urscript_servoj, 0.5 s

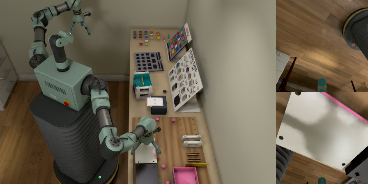R joints 89 141 -113 132 -130 85 -62, 33 -528 69, 0 0 -100, -86 -51 0, 142, tips 0 -96 139, 83 48 139, -82 48 138. L joints 109 44 -98 75 -120 123 -101, 560 328 309, 0 0 -100, 0 -100 0, 142, tips 0 82 147, 71 -41 147, -71 -41 147. Torso joints 361. Base. Camera -667 -823 1391, 60 31 -74, 48 -88 2
servoj([1.5479, 2.4590, -1.9676, 2.3036, -2.2717, 1.4867, -1.0780]) # right
rq_move(0) # right
set_thumb([0.000, -0.096, 0.139]) # right
set_index([0.083, 0.048, 0.139]) # right
set_middle([-0.082, 0.048, 0.138]) # right
servoj([1.9111, 0.7609, -1.7063, 1.3119, -2.1031, 2.1476, -1.7636]) # left
rq_move(0) # left
set_thumb([0.000, 0.082, 0.147]) # left
set_index([0.071, -0.041, 0.147]) # left
set_middle([-0.071, -0.041, 0.147]) # left
set_torso([0.361])
set_base([0.000, 0.000, 0.0000])

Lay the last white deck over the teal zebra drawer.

servoj([1.5207, 2.4080, -2.0839, 2.2702, -2.2977, 1.3384, -0.9826]) # right
set_thumb([0.000, -0.095, 0.138]) # right
set_index([0.083, 0.048, 0.138]) # right
set_middle([-0.083, 0.048, 0.138]) # right
servoj([1.9152, 0.7598, -1.7079, 1.3097, -2.1026, 2.1511, -1.7667]) # left
set_torso([0.359])
set_base([0.000, 0.000, -0.0001])
